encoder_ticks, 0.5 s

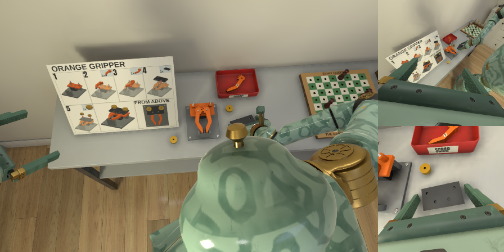R joints 39 64 -95 118 7 -71 -54, 360 -316 16, 64 -10 -76, -16 -99 0, 110. L joints 51 72 -17 113 -86 91 -68, 423 267 466, 27 -77 -57, -96 -24 -13, 110. Torso joints 383. Base. Camera 97 67 993, 34 -17 -93, -47 -88 -1
2490,2780,964,3393,2129,1238,1439,110,2632,2864,1851,3336,1065,3084,1277,110,383,0,0,2048

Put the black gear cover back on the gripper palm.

2490,2780,964,3392,2130,1238,1438,84,2632,2864,1852,3336,1065,3084,1276,110,383,0,0,2048
